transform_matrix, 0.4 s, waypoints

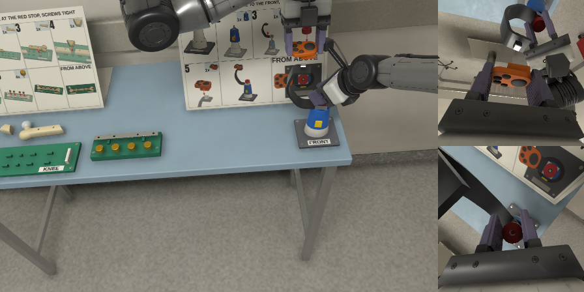R 140 -96 946, 44 48 -76, 74 -68 0, 31. L 135 -42 1099, -34 -1 -94, 3 -100 0, 55. Camera -539 96 1637, 61 7 -79, 1 -100 -8
right matrix: 0.516 0.737 0.436 0.140 0.563 -0.675 0.477 -0.096 0.646 -0.001 -0.763 0.946; gripper: 0.031
left matrix: 0.940 0.029 -0.340 0.135 0.028 -1.000 -0.008 -0.042 -0.340 -0.002 -0.940 1.099; gripper: 0.055

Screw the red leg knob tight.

right matrix: 0.624 0.578 0.526 0.142 0.442 -0.816 0.373 -0.097 0.645 0.000 -0.764 0.945; gripper: 0.021
left matrix: 0.940 0.029 -0.339 0.135 0.028 -1.000 -0.008 -0.042 -0.340 -0.002 -0.941 1.099; gripper: 0.045
